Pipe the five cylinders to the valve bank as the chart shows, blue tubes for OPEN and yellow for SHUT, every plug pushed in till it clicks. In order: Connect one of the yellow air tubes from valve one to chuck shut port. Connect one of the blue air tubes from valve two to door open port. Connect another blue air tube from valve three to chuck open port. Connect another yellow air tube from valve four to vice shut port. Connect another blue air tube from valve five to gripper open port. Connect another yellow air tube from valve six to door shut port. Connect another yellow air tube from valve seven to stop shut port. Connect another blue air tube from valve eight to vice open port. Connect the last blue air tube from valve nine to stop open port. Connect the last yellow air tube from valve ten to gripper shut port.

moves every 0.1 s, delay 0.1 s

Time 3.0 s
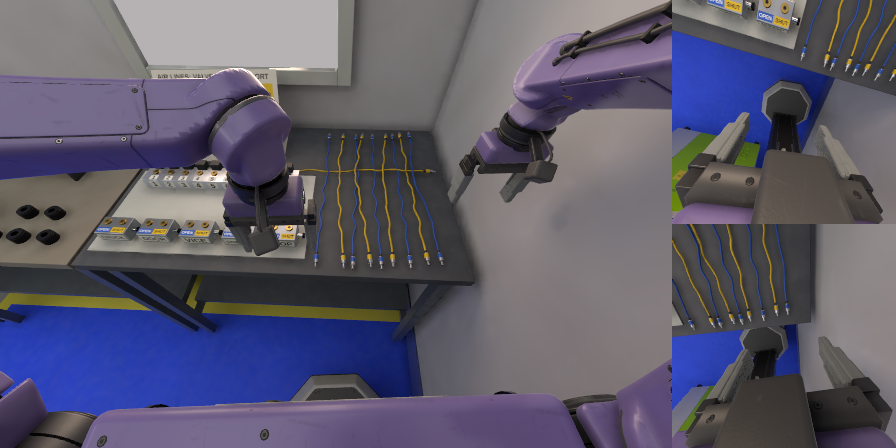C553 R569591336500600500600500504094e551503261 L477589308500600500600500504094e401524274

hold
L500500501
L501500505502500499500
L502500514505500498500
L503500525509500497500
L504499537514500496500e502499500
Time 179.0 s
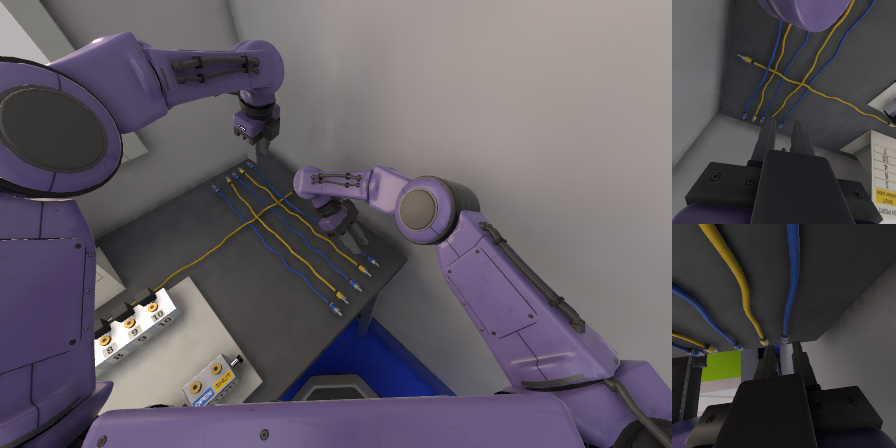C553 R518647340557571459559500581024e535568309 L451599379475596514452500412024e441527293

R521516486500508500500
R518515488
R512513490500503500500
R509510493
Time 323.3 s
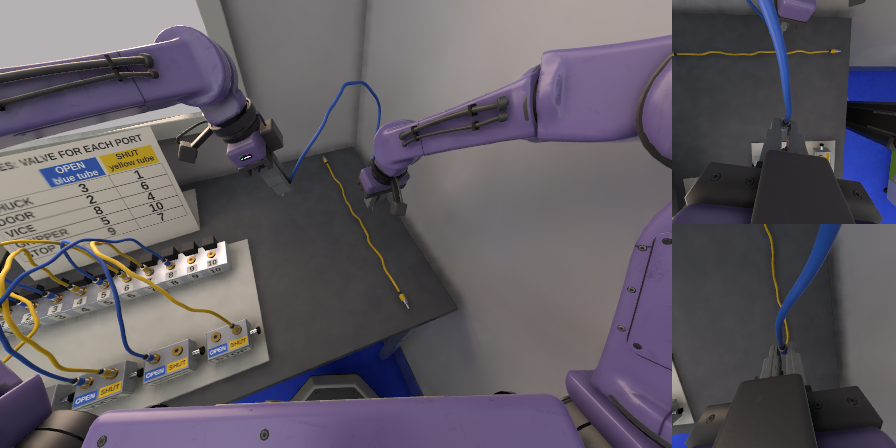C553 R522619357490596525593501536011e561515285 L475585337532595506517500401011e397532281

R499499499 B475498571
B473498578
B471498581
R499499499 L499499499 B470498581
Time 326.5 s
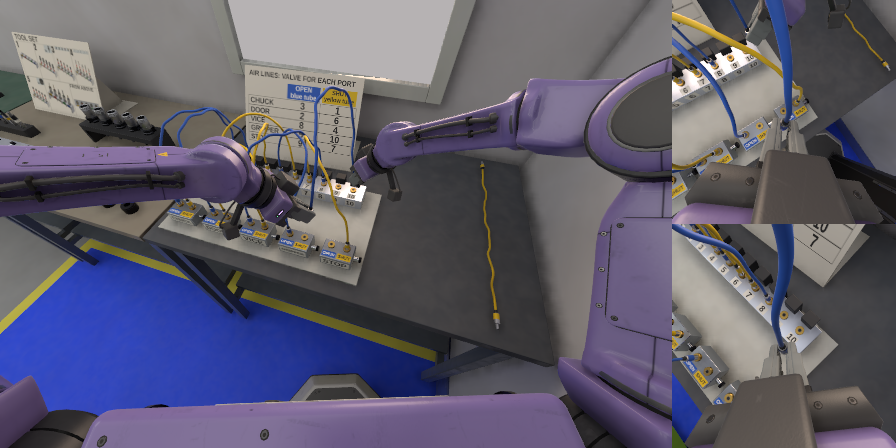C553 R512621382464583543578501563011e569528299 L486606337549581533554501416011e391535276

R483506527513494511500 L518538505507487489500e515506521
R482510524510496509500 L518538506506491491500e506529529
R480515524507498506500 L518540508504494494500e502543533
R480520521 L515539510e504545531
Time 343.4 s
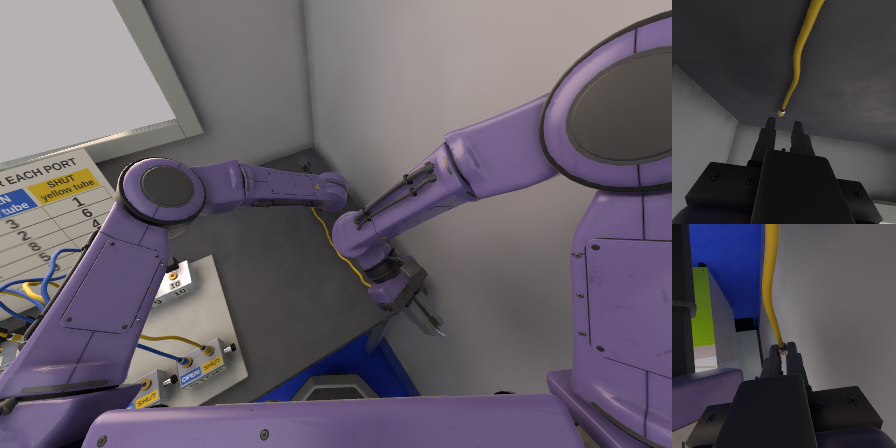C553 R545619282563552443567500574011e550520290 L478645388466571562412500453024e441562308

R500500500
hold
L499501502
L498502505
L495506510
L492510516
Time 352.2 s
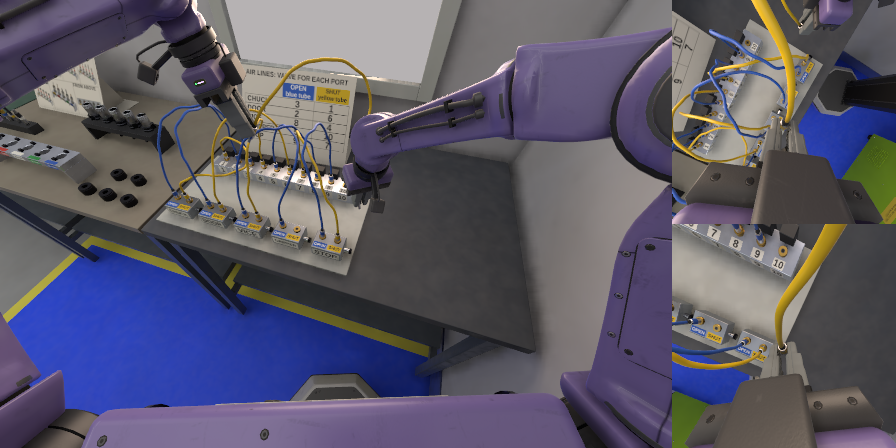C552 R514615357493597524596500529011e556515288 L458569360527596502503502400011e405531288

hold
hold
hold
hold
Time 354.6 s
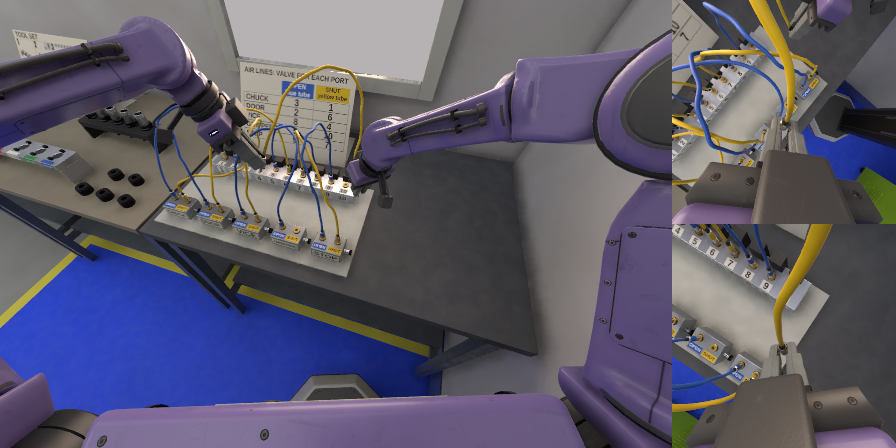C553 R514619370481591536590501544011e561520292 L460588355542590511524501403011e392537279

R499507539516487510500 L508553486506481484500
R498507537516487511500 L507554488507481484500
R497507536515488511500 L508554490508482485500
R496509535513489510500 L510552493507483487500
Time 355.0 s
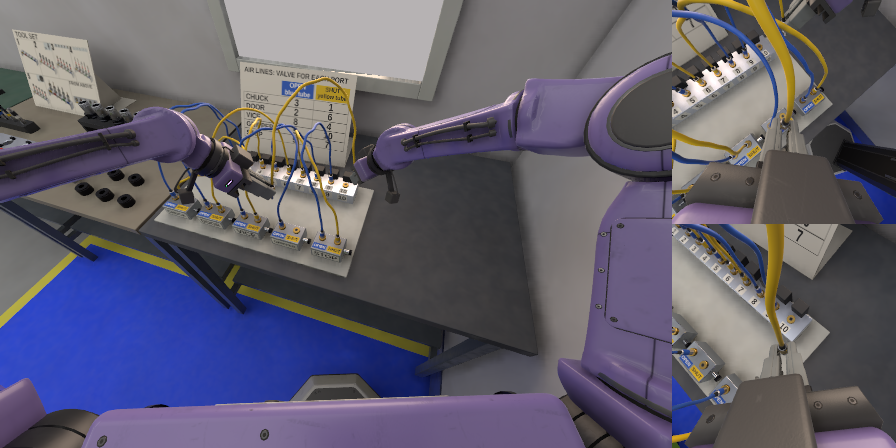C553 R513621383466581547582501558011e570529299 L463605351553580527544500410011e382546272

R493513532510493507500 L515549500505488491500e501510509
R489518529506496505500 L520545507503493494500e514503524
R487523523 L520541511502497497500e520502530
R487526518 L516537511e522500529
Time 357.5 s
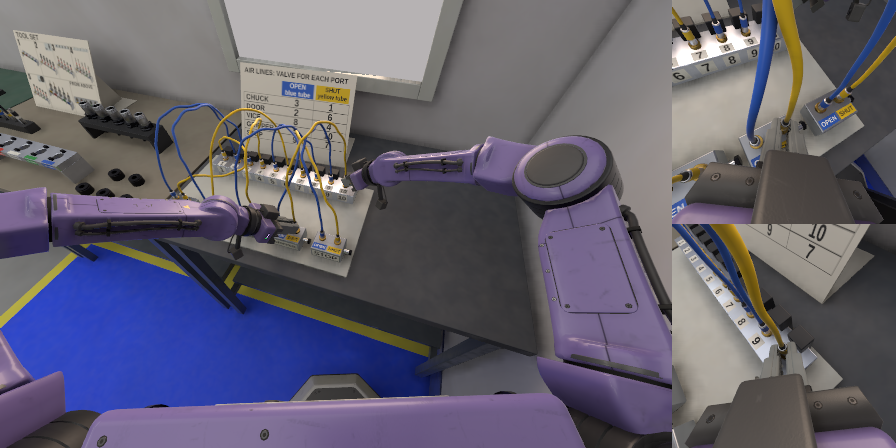C553 R507639399453570554575500566011e573555311 L471639354558570542558500419011e388552284

R500507500 L500506500
R500511500 L500510500
R500514500 L500513500
R500515500 L500515499e505503506
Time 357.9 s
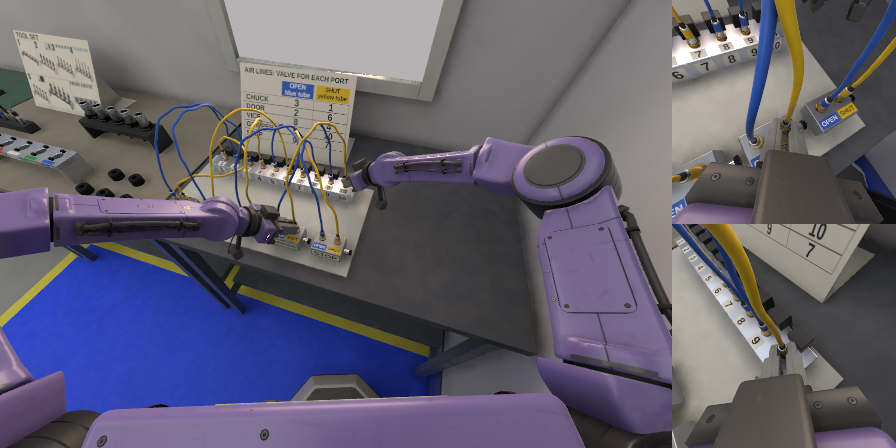C553 R507640399453570554575500566011e573556312 L471640354558570542558500419011e389552285

R500515500 L500515500
hold
hold
L500510500
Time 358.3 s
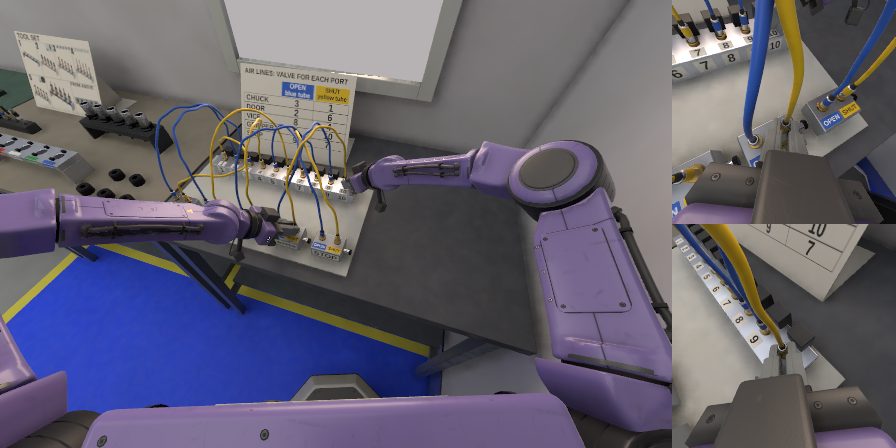C553 R507642400452569555575500566011e572557313 L471641354558569543559501419011e389553286

R500508501 L500508500
R500505501 L500506500
R500503501 L500503500
R500500501 L500501500
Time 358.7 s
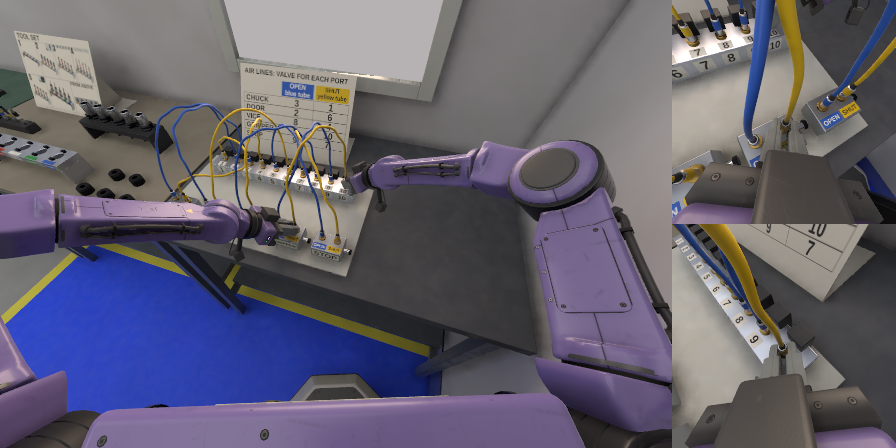C553 R507642399452569554575500566011e573557312 L471641354558569543559501419011e389553286

hold
hold
hold
R500503501
R500506501
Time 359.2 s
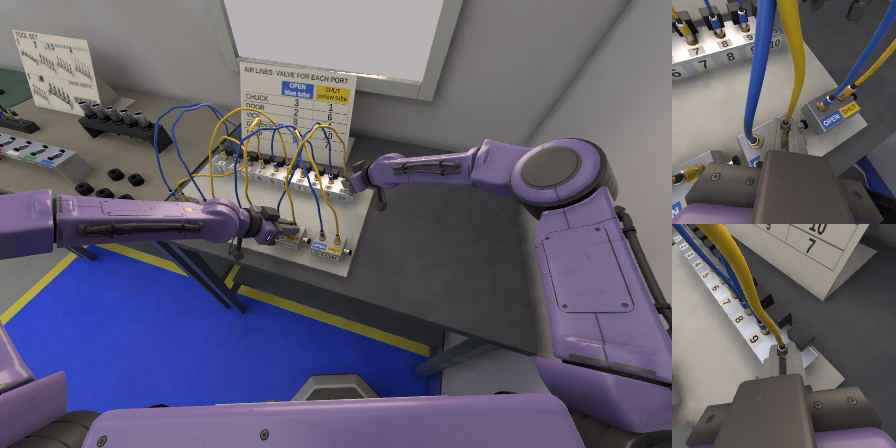C553 R507641399453570553575500566011e573557311 L471641353558570542558500419011e389553285

R500509501
R500512501
hold
hold
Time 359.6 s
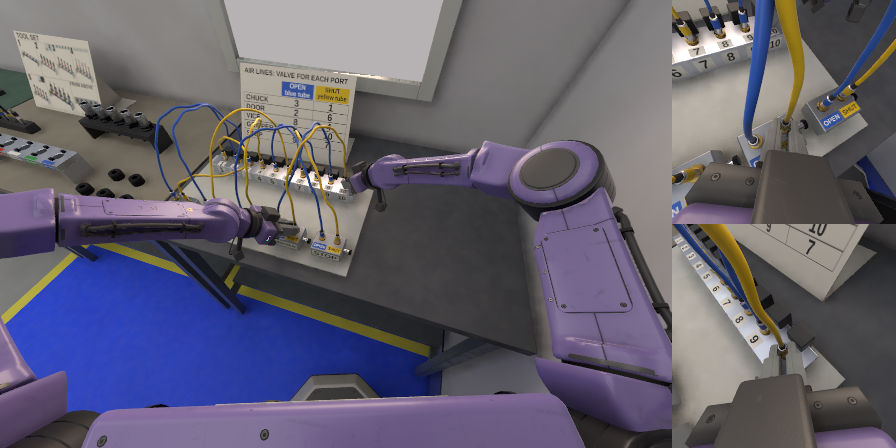C553 R507642399452569554575500566011e573557312 L471641354558570542558501419011e389553286

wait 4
R500509501
R500507501
R500504501
R500502500
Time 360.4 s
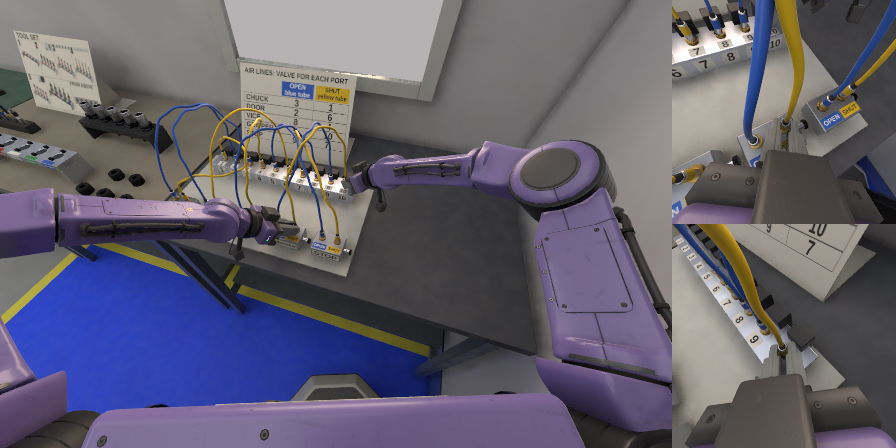C553 R507642399452569554575500566011e573557312 L471641354558570542558501419011e389553286

R499501500
hold
hold
hold
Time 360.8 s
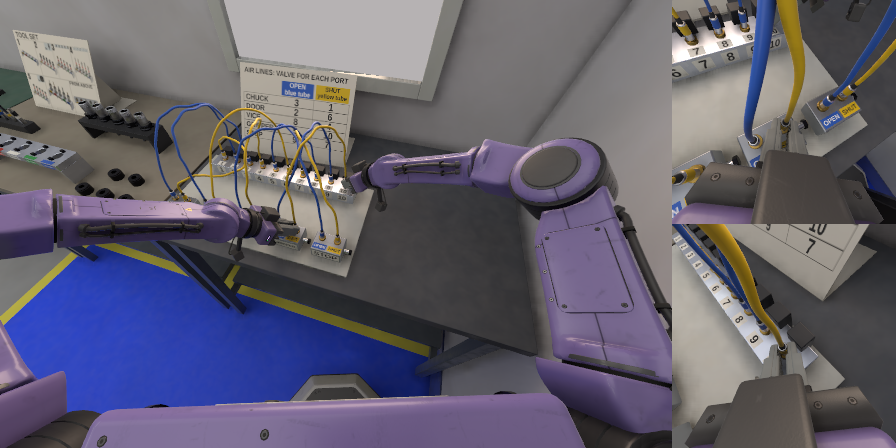C553 R507641399453570554575500566011e572556311 L471641353558570542558500419011e389553285

R499501500500500500514 L499501500499500501515
R500501500500500500508 L499501500499500501508
hold
L501500502500500500500
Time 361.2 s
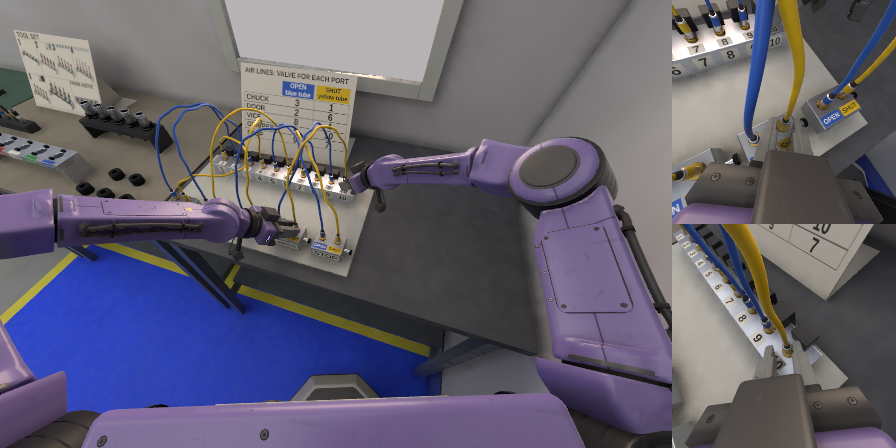C553 R507642398453570553575500566025e572556312 L471641353557571541558500419019e389553286

R503501504
hold
hold
hold
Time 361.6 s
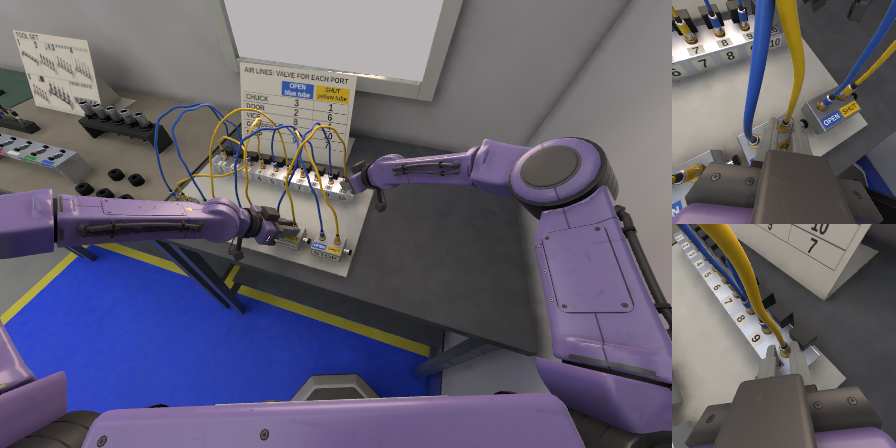C553 R507641398452570553575500566019e572556312 L471641353558570542558500419019e389553285

R503499501 L499497499
R506494498 L496492497
R510485493 L490484493
R515474485 L484474489
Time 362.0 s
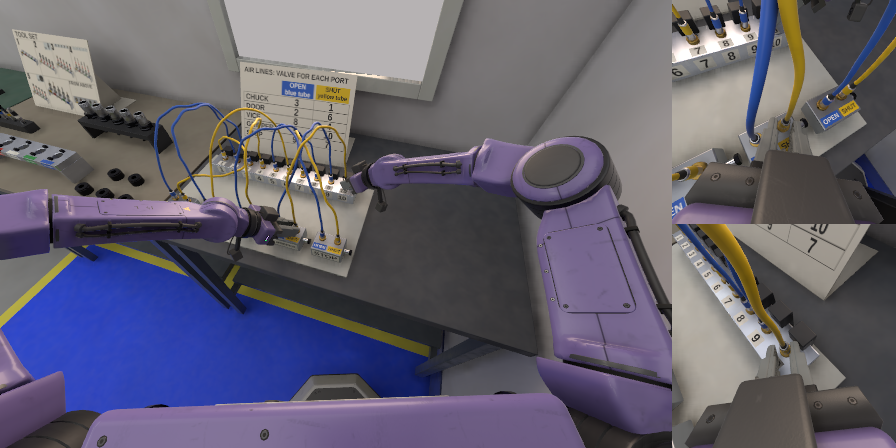C553 R508641398453570553575500566019e573556311 L470640352557571541558500419019e388552284

R518466478500500500505 L478466485500500500505
R521462474 L473462482
R523460473 L471461480
R524458473 L470459479
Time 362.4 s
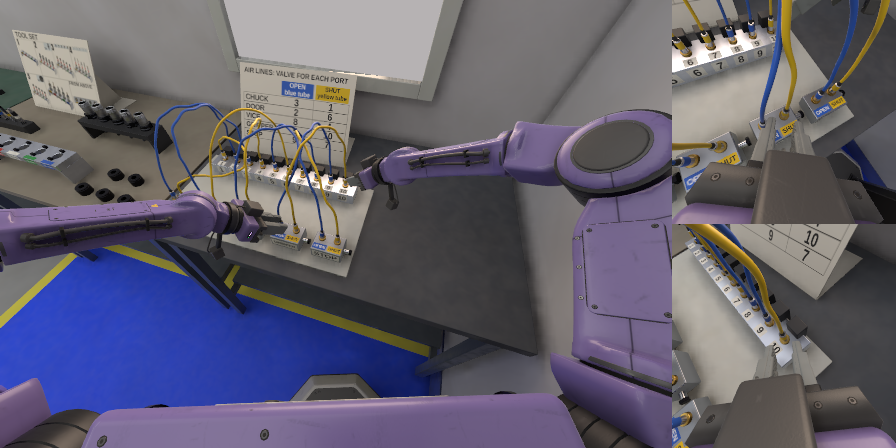C553 R512632392453570554575500566024e578545307 L464631349557570542559500419024e380553273

R525456473499500500532 L469457478500500500532
R525455472 L468455477
R523458473 L470458478
R519465476 L475466481
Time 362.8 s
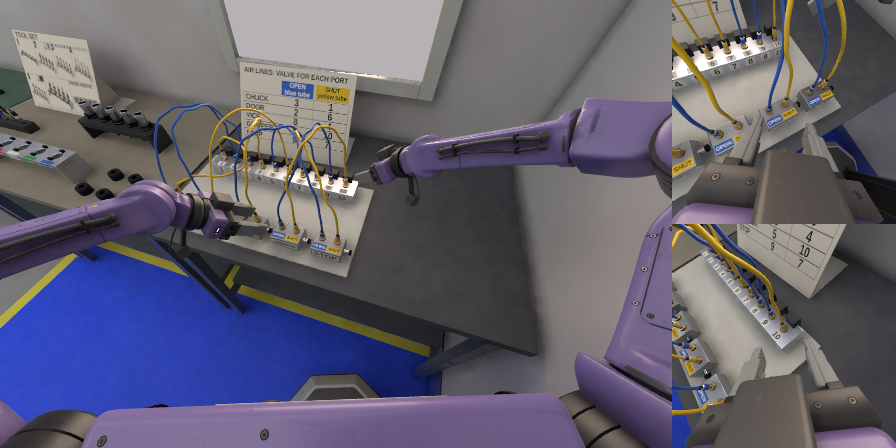C553 R521616383453570554575500566056e586533297 L452615341557570542559501419056e371557256

R513476483 L483477487
R507487491 L491488493
hold
hold
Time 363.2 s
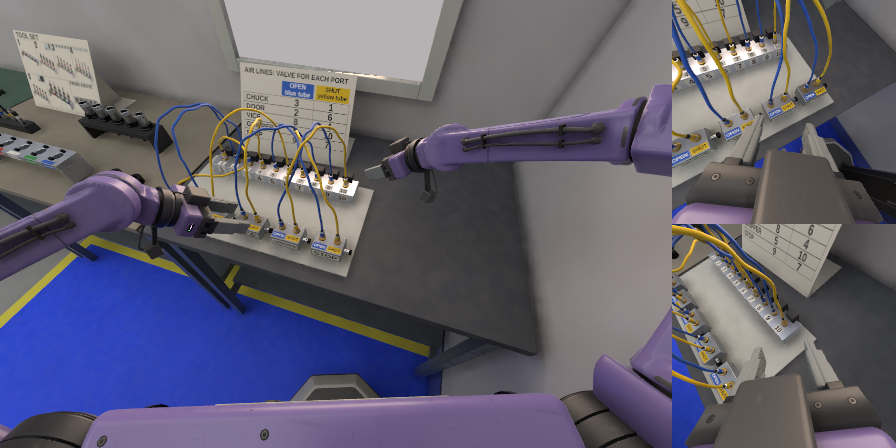C553 R526608378453570553575500566056e592527289 L447608337557570542559501419056e367565245

hold
hold
hold
hold
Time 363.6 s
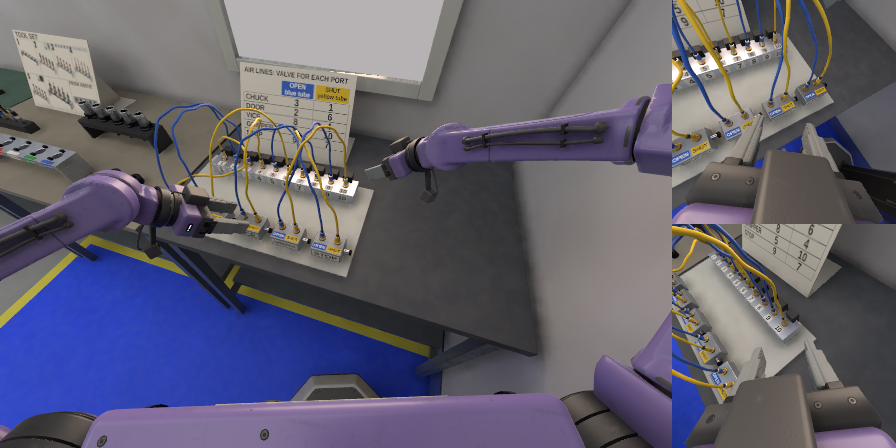C553 R526608377453570553575500566056e593526288 L447607337557570542559500419056e367566245

hold
hold
hold
hold
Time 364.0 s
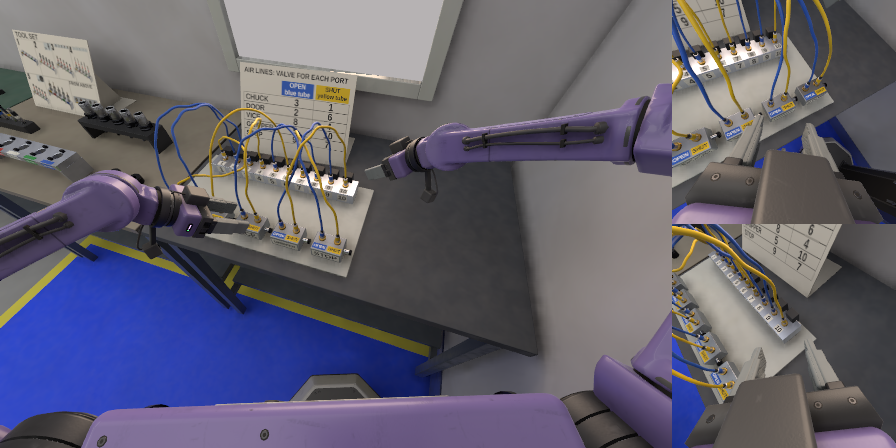C553 R526608377453570553575501566056e593526288 L447607337557570542559500419056e367566245

hold
hold
hold
hold
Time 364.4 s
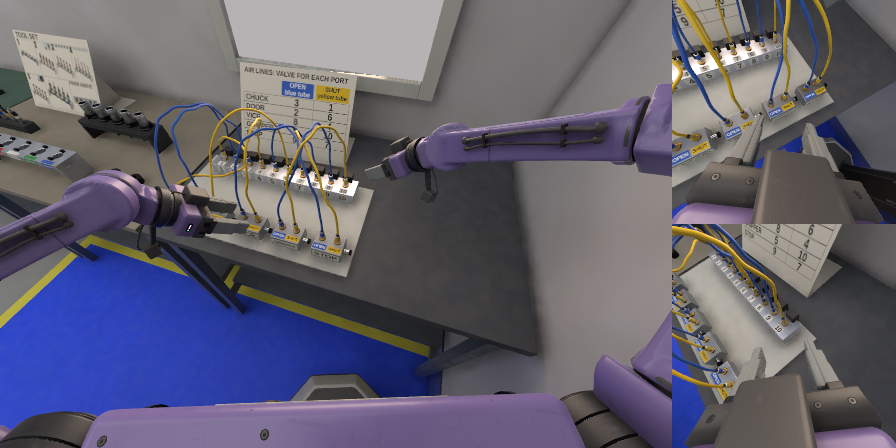C553 R526608377453570553575501566056e593526289 L447607337557570542559500419056e367566245

done
